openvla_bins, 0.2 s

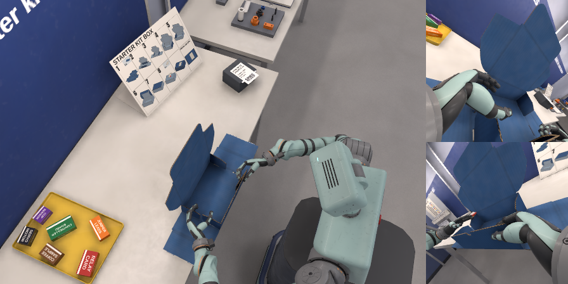R 130 150 1405, -38 88 -29, -92 -32 23, 4, tips 14 46 103, 18 62 105, 4 63 104. L -36 250 1308, 43 -71 55, 90 32 -30, 48, tips 12 -9 105, 18 -69 105, 3 -69 105. Base. Camera 2137, 0 -51 -86

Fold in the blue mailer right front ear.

128 128 128 128 128 128 0 128 128 128 128 128 128 128 128 128 129 130 129 134 118 137 160 128 128 128 128 128 128 128 128 128 128 128 128
